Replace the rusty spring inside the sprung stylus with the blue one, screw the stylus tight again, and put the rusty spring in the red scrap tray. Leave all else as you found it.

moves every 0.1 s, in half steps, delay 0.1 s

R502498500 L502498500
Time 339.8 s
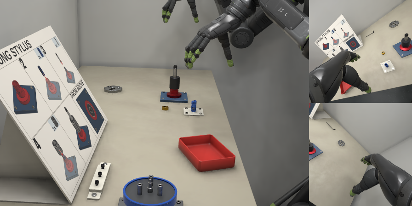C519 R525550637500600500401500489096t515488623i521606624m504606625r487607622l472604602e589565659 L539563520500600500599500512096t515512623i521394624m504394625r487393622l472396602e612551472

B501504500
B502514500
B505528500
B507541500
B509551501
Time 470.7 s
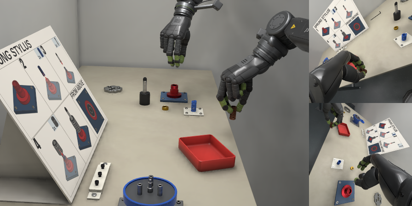C519 R521572556500600500455500410033t515523624i524571626m507571625r490540566l479539560e573494637 L552584489500600500599500511008t515465624i524444625m506442625r490457556l478459551e607533419

R550506430500494500500e479494463
R544518433500494500500e477504461
R538534441498494500500e477516463
R527556459e479534471
R519570477e483544479
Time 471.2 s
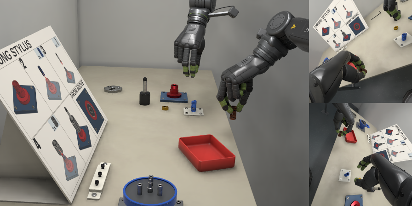C519 R531577540500600500460500408033t515523624i524571626m507571625r490540566l479539560e568492628 L552584489500600500599500511008t515465624i524444625m506442625r490457556l478459551e607533419

R510570492e486546486
R504560498e489536484
R502544502e492532492
R502532500e498528500
R502514500
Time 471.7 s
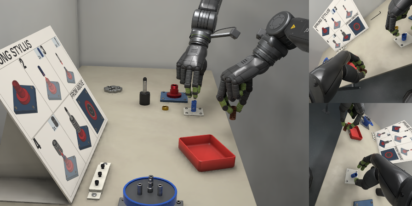C519 R532590539501600500460500408033t515523624i524571626m507571625r490540566l479539560e565501624 L552584489500600500599500511008t515465624i524444625m506442625r490457556l478459551e607533419

hold
hold
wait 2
R502504500
R502508502
R502512502
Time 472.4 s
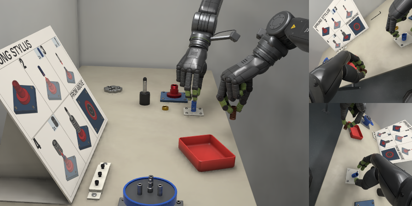C519 R532593538500600499460500408033t515523624i524571626m507571625r490540566l479539560e565504624 L552584489500600500599500511008t515465624i524444625m506442625r490457556l478459551e607533419

R502512502
R502512500
R502512500
R502512502
R502510502
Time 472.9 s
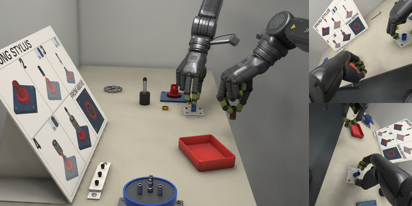C519 R532596539500600500460500408033t515523624i524571626m507571625r490540566l479539560e565506623 L552584489500600500599500511008t515465624i524444625m506442625r490457556l478459551e607533419

R502506502
hold
hold
hold
Rt500504500i500494500m500495500
hold
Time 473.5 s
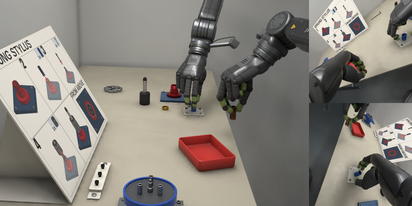C519 R532598539500600500460500408032t515523624i524571626m507570625r490540566l479539560e565507623 L552584489500600500599500511008t515465624i524444625m506442625r490457556l478459551e607533419

Ri500494500m500495500
Rt500503500i500494500m500495500
Rt500503500i500494500m500495500
Ri500494500m500495500
Rt500503500i500494500m500495500
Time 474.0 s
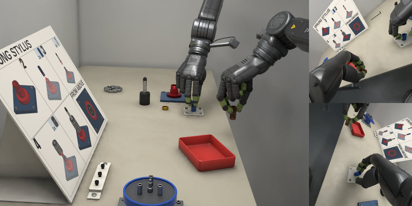C519 R532598539500600500460500408018t515528624i524560626m507562625r490540566l479539560e565507623 L552584489500600500599500511008t515465624i524444625m506442625r490457556l478459551e607533419

Rt500503500i500494500m500495500
Rt499504500i500494499m500495500
Rt499504500i500494499m500495500
Rt500501500i500498499m500499499
Rt501505499i499497499m499498499r500500499l500500499
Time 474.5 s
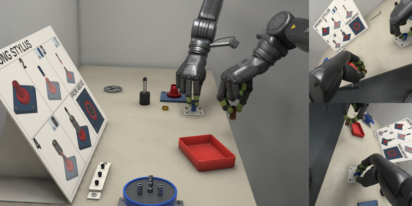C519 R532597539500600499460500408009t515531625i524554626m507556626r490540566l479539560e565507623 L552584489500600500599500511008t515465624i524444625m506442625r490457556l478459551e607533419

Rt501509497i498496498m499497497r500500497l500500497
Rm500497498l501500497
Ri499494498m500495498r500500497
Rt501508498r500500497l501501497
hold
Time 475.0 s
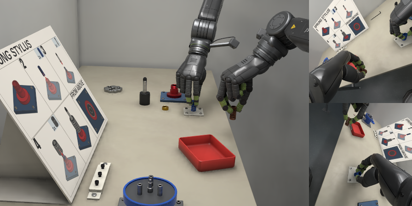C519 R532598539500600500460500408008t515533624i524554625m506556625r490540563l479539557e565507623 L552584489500600500599500511008t515465624i524444625m506442625r490457556l478459551e607533419

Rr500500497
Rr500500497l500500498
hold
Rr499501497l500500498
hold
hold
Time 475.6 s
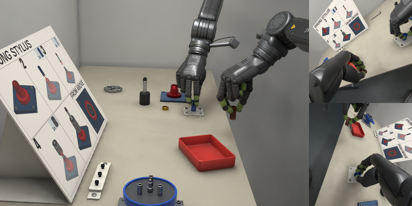C519 R532598539500600499460500408007t515532624i524553625m506556625r490540558l479540553e565507623 L552584489500600500599500511008t515465624i524444625m506442625r490457556l478459551e607533419

Rt502509498r500501499l500501499
hold
hold
R502496502r500501499l500501499
R502492502
R502488502
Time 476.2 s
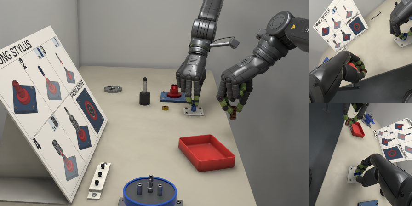C519 R532598539500600499460500408007t516532624i525553625m506556625r490541557l479541552e565507623 L552584489500600500599500511008t515465624i524444625m506442625r490457556l478459551e607533419

R502488502
R502488500
R502488500
R502488500
R502488500
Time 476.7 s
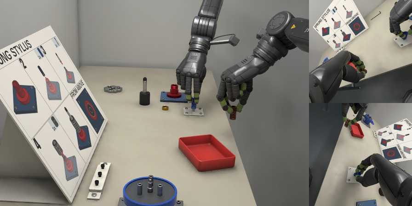C519 R532595539500600499460500408007t516532624i525553625m506556625r490542556l478542551e565506624 L552584489500600500599500511008t515465624i524444625m506442625r490457556l478459551e607533419

R502488500
R502488500
R502488500
R502488500
R504486502
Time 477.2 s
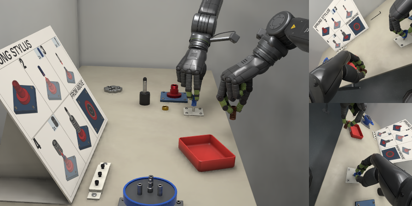C519 R532593539500600500460500408007t516532624i525553625m506555625r490542556l478542551e565505624 L552584489500600500599500511008t515465624i524444625m506442625r490457556l478459551e607533419

R504482502
R502474502
R502464502
R500454504e506468506
R500448508e510470514
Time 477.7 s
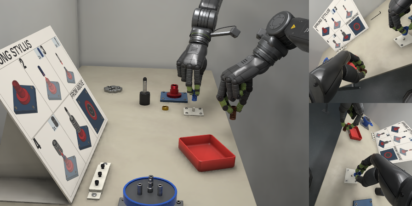C519 R532588539500600499460500408007t516532624i525553625m506555625r490542556l478542551e566502626 L552584489500600500599500511008t515465624i524444625m506442625r490457556l478459551e607533419

R493452522e513478522
R487464538e517490531
R480480551e521502539
R480490555e521514539
R480498557e523518541
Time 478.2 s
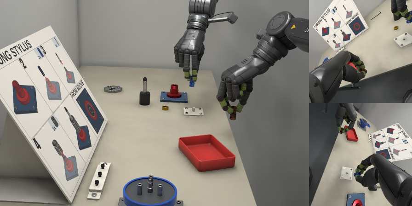C519 R530580544500600499460500408007t516532624i525553625m506555625r490542556l478542551e569498631 L552584489500600500599500511008t515465624i524444625m506442625r490457556l478459551e607533419

R478500557e519516533
R478500557
R480498557
R480498557m500497499r499501500
R480498555
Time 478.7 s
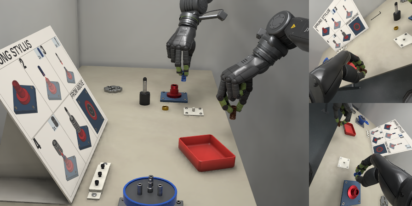C519 R524579558500600499460500408007t516532624i525553625m506555625r490542556l478542551e574502640 L552584489500600500599500511008t515465624i524444625m506442625r490457556l478459551e607532419

R480500555
R482504553
R487512540
R491520526
R496524510
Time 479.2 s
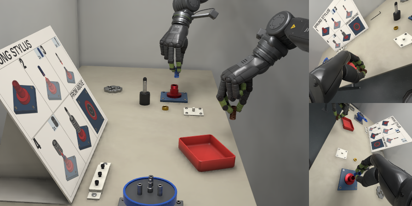C519 R520580570500600499460500408007t516532624i525553625m506556625r489543556l478542551e579506646 L552584489500600500599500511008t515465624i524444625m506442625r490457556l478459551e607533419

R498520504
Re494500494
R502502498
hold
hold
